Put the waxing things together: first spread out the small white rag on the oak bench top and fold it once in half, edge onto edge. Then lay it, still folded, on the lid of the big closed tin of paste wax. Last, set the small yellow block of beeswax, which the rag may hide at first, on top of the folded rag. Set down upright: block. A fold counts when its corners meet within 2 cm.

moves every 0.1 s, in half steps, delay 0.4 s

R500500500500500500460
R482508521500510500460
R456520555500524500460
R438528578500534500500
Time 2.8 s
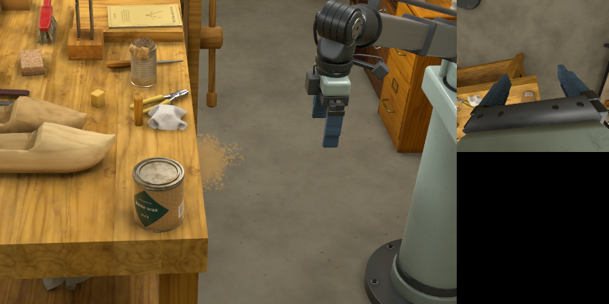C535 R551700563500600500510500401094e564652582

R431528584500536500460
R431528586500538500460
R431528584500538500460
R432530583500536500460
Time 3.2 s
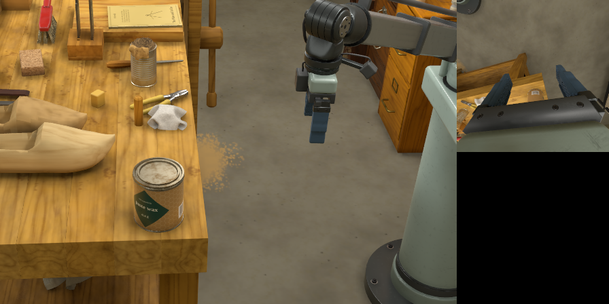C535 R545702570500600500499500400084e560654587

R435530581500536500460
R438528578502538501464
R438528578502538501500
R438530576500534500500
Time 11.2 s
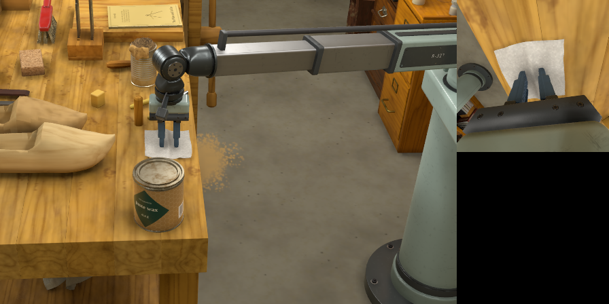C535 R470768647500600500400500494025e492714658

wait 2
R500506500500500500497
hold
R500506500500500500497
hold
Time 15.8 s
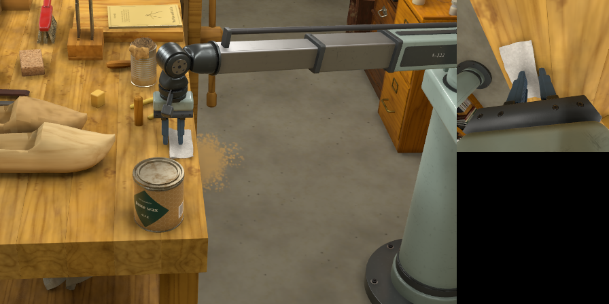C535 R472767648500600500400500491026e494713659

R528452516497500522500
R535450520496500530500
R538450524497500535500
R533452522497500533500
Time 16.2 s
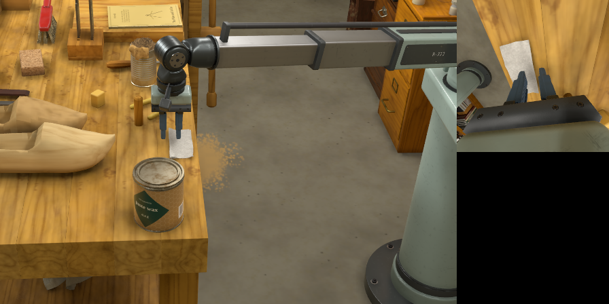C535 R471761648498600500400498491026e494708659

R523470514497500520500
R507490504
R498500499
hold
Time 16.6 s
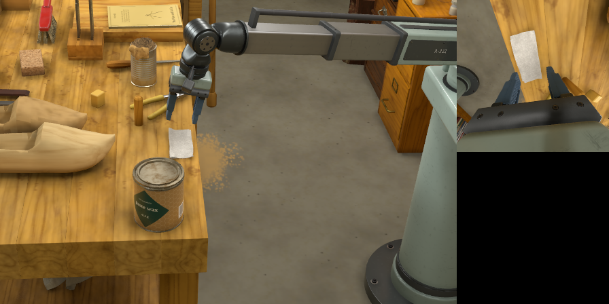C535 R478751652478598498403478491054e512700664

hold
hold
R504524495499500515500
R506550489498500531500
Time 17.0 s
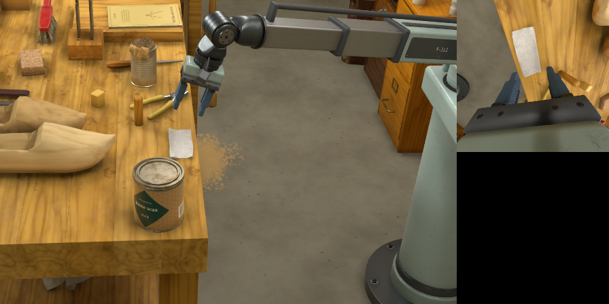C535 R481747653469595497405469491054e520698667

R510560489496500537500
R508560488496500537500
R509558486496498537500
R508556488497498535500
R510546491497500528500
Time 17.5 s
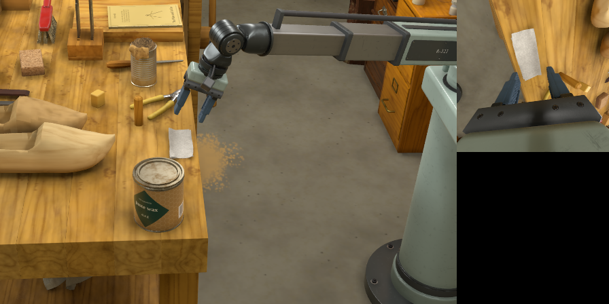C535 R481752652459591496409459491054e526705666

R507540492497500520500
R501538496499500510500
R502536501
R516522501
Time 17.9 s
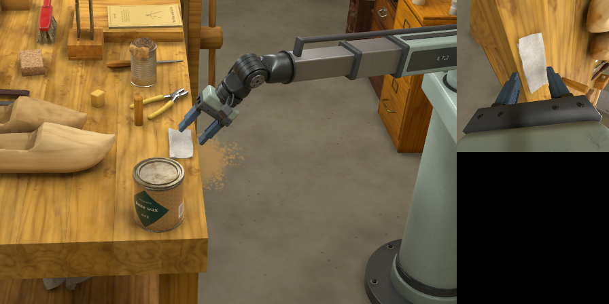C535 R483764650437577494423436492054e541723666

R531508502500500500500
R540504505
R537502504
R510496501
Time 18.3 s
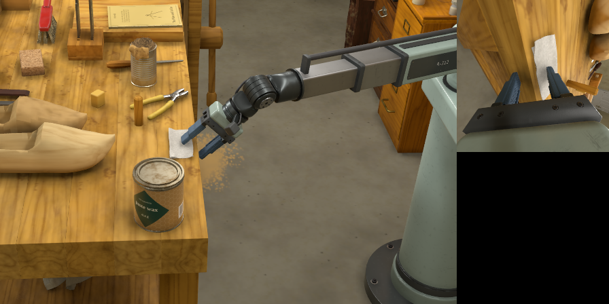C535 R484773649430571493430429493054e546733666

R478490497
R461486495
R463480496
R477468499
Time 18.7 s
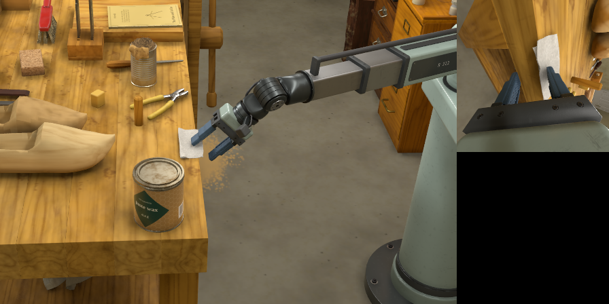C535 R491773649429570493430429493054e552734667

R492460499
R500470500
hold
hold
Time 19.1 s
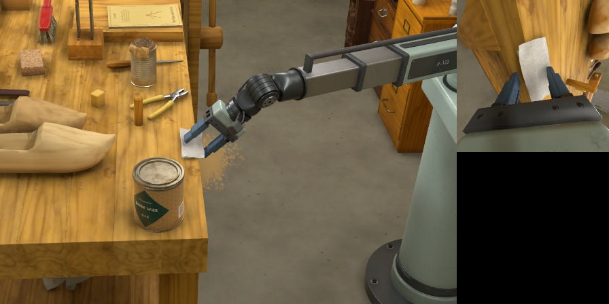C535 R485770649430571493430429493054e546731666

R500500500500500500460
R500500500500500500460
R500500500500500500460
R500500500500500500460
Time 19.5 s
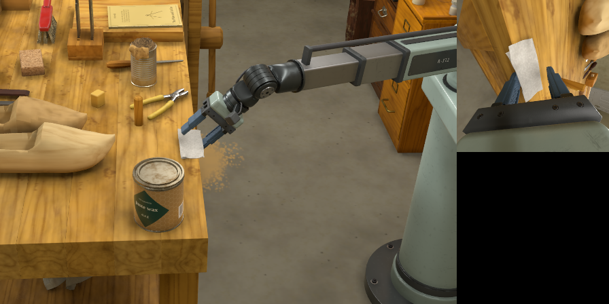C535 R484765649430571493430429493054e545726666

R500500500500500500460
R500500500500500500467
hold
hold
hold
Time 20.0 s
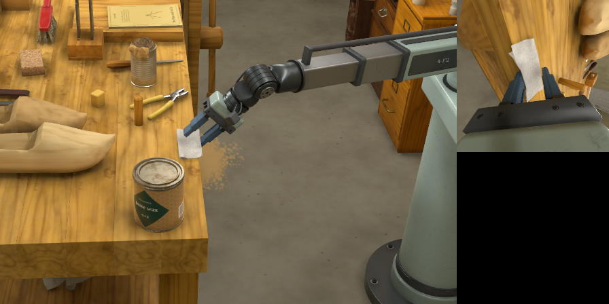C535 R484765649430571493429429493033e545726666

hold
hold
hold
hold
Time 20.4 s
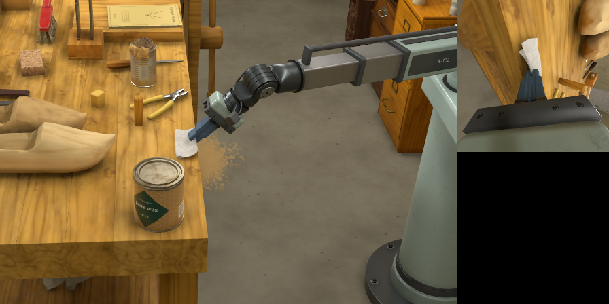C535 R484765649430571493429429493002e545726666

hold
R501472498500500494500
R502446494502500488500
R503446478502500482500
R505464460503500480500
R505470436504500476500
R506472420502500475500
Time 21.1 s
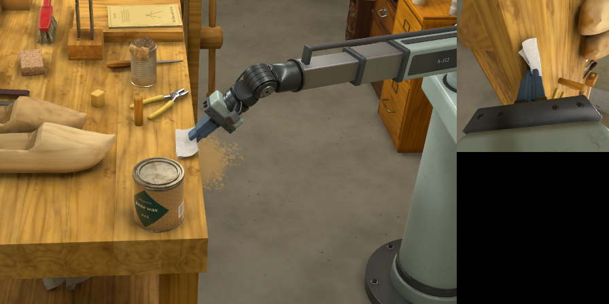C535 R484763649431572493429430493002e545724666

R504474413502500475500
R506474413502500475500
R507472411503500473500
R507472411503500473500
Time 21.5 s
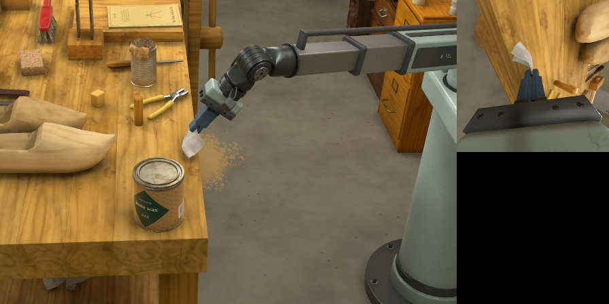C535 R485753640442581494419442492002e539711657

R507474411502500475500
R506474413502500475500
R507472411502500475500
R507470411502500475500
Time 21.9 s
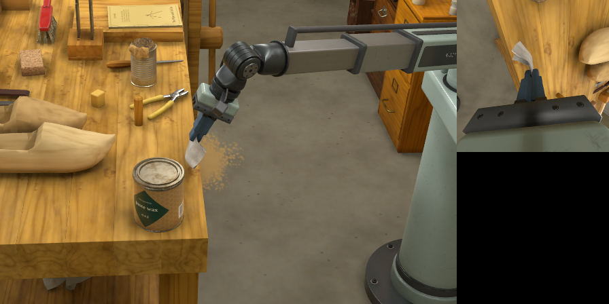C535 R486747622458591496410458491002e530701639

R506470413502500475500
R505472415502500475500
R509472412502500475500
R507472418502500475500
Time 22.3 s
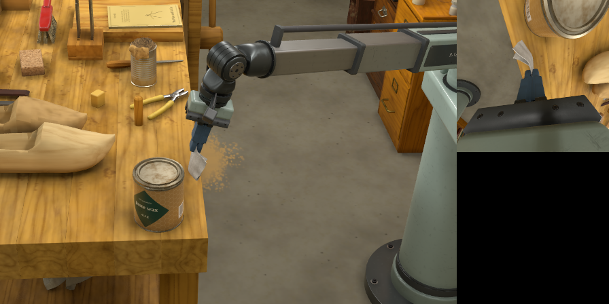C535 R487742603475597498404475490002e520692619

R505482449501500484500
hold
hold
R500502500
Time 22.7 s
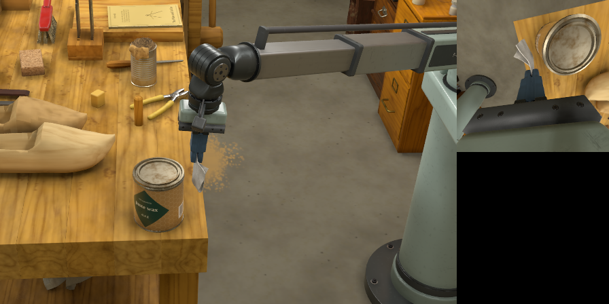C535 R489735584493600499401493490002e511684600

hold
hold
hold
hold
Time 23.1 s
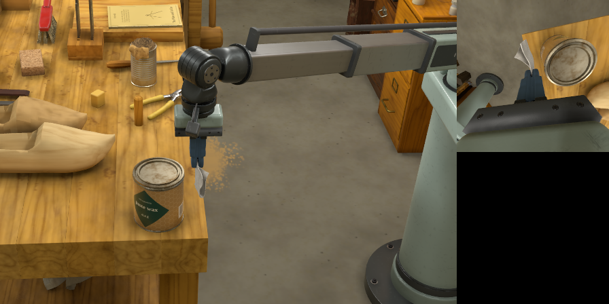C535 R489733577500600500400500490002e507681593

hold
hold
hold
hold
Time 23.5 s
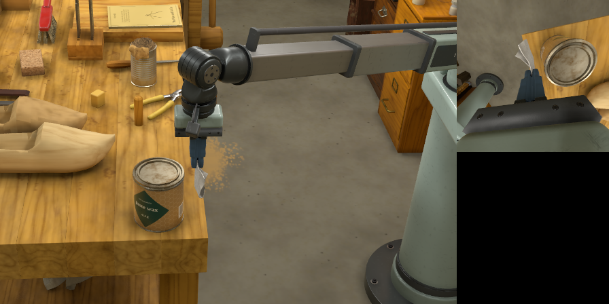C535 R489733577500600500400500490002e507682593

hold
hold
hold
R470502496497510501500
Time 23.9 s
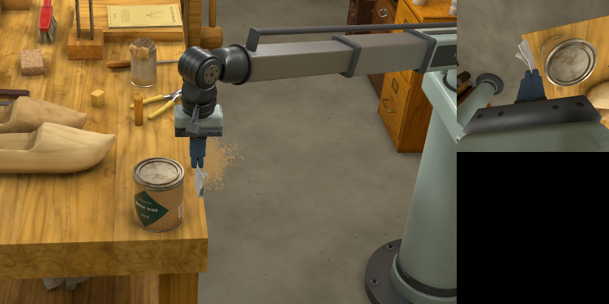C535 R489733577500600500400500490002e507682593

R441504493492520504500
R430508493492520506500
R431508498491514508500
R432510500493506508500
R438508502494502506500
R461506502496502505500
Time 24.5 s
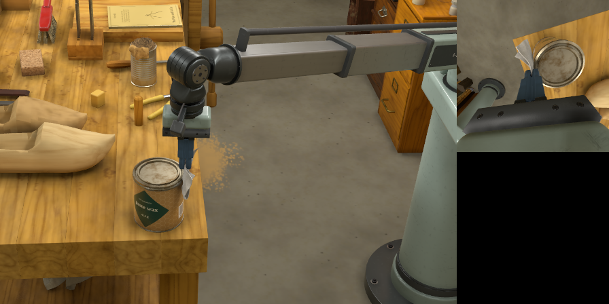C535 R481734576498600497400498499002e502682594

hold
hold
hold
R500500500500500500524
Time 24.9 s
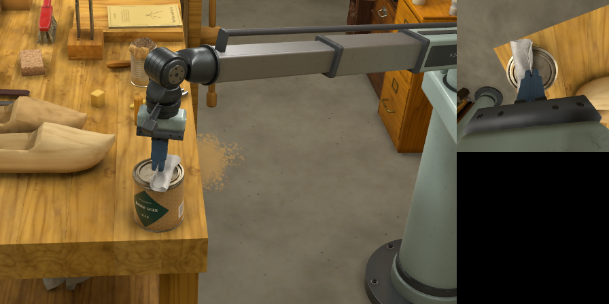C535 R468735576493599492400493504002e492684596

hold
hold
hold
hold
hold
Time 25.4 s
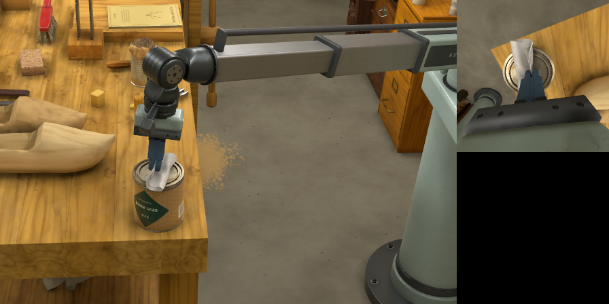C535 R467736576492599492400493504002e491684597

hold
hold
hold
hold
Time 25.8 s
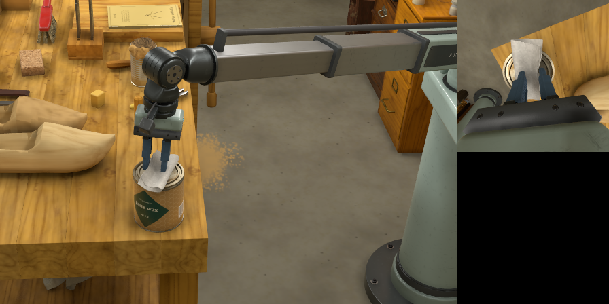C535 R467736576492599492400493505026e491684597

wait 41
R492492499499500504500
R478478501494500511533
R484458505494500511500
R503440509
R522430516503500499500
R534426524506500496500
R529444520504500495500
R513474511
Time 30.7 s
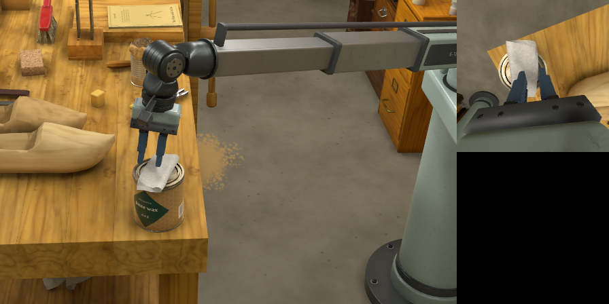C535 R464731577487599489401487505028e491680598

hold
hold
R498502506
R483512539500506500500
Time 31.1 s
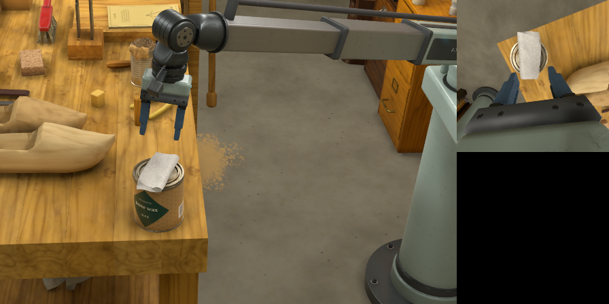C535 R470716581489599491401489504059e495667601

R468522576499510497500
R459526596499512497500
R459526596498512499500
R457528595498514499500
